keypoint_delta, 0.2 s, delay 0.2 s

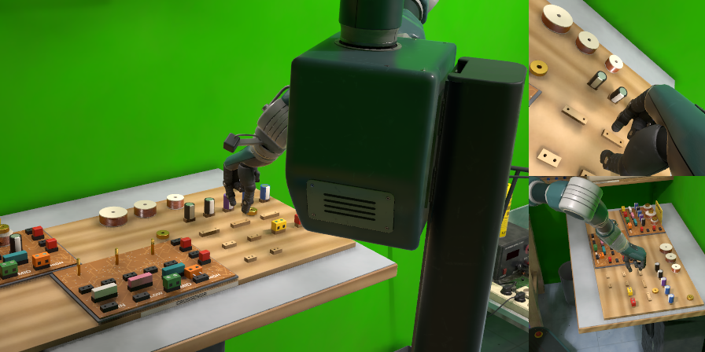R -23 625 1463, 0 100 0, -61 0 79, 14, tips 15 26 125, 15 67 126, 6 43 74, -10 40 66, -21 39 60. Base. Camera 705, 2 36 93, 100 -4 0

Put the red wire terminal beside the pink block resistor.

R604504547500500500499500500t500500500i499499500m500500500r500500500l500499500
